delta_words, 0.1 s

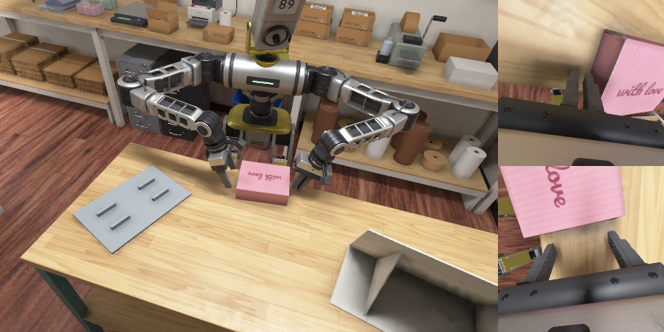R -13 708 715, 34 94 -4, -12 0 -99, 80. L 213 720 692, -33 94 4, -94 -33 11, 9. Base. Camera 750, 5 68 73, 100 -7 0

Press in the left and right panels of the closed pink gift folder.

R left 10 up 22 away 4 tipleft 4 open 12 L right 8 up 24 away 17 tipright 4 open 17 B500500500
